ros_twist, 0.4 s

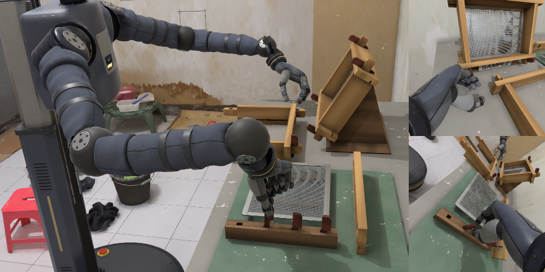R 530 -512 902, 17 -4 -99, 22 98 0, 0, tips 15 39 124, 16 57 125, 7 44 66, -9 41 59, -21 40 53. L 665 174 877, -14 -63 -76, -98 21 0, 24, tips 15 -28 124, 21 -67 125, 4 -67 125, -13 -67 122, -28 -69 109. Camera 472 -1287 1413, -7 91 -41, 100 4 -8

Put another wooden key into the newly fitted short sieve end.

right_twist: {linear: {x: 0.001, y: 0.003, z: 0.037}, angular: {x: 0.00, y: 0.00, z: 0.00}}
right_gripper: {position: 0.000}
right_thumb: {thumb_x: -0.001, thumb_y: -0.002, thumb_z: -0.001}
right_index: {index_x: 0.000, index_y: 0.000, index_z: 0.000}
right_middle: {middle_x: 0.000, middle_y: 0.003, middle_z: -0.003}
right_ring: {ring_x: -0.002, ring_y: 0.002, ring_z: -0.004}
right_little: {little_x: -0.001, little_y: 0.003, little_z: -0.001}
left_twist: {linear: {x: 0.000, y: 0.000, z: 0.000}, angular: {x: 0.00, y: 0.00, z: 0.00}}
left_gripper: {position: 0.024}
left_thumb: {thumb_x: 0.000, thumb_y: 0.000, thumb_z: 0.000}
left_index: {index_x: 0.000, index_y: 0.000, index_z: 0.000}
left_middle: {middle_x: 0.000, middle_y: 0.000, middle_z: 0.000}
left_ring: {ring_x: 0.000, ring_y: 0.000, ring_z: 0.000}
left_little: {little_x: 0.000, little_y: 0.000, little_z: 0.000}
